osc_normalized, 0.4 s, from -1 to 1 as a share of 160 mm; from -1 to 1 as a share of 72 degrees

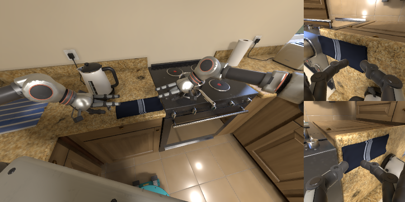R 546 0 1032, -10 58 -81, -44 70 56, 23, tips 0 -21 145, 23 101 131, 0 20 147, -23 101 131. L 392 311 1033, 37 -45 -81, -26 79 -56, 22, tips 0 21 145, 23 -102 129, 0 -19 147, -23 -100 131. Base. Head 12 46. Camera 128 16 1428, 68 14 -72, 21 -98 0

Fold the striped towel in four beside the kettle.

[-0.032, -0.050, 0.107, 0.000, 0.001, -0.003, 0.63, 0.000, 0.000, 0.000, 0.000, 0.000, 0.000, 0.000, 0.000, 0.000, 0.000, 0.000, 0.000, -0.057, 0.007, 0.103, 0.000, 0.000, 0.000, 0.65, 0.000, 0.000, 0.000, 0.000, 0.000, 0.000, 0.000, 0.000, 0.000, 0.000, 0.000, 0.000, 0.000, 0.000, 0.000, 0.000, 0.000]
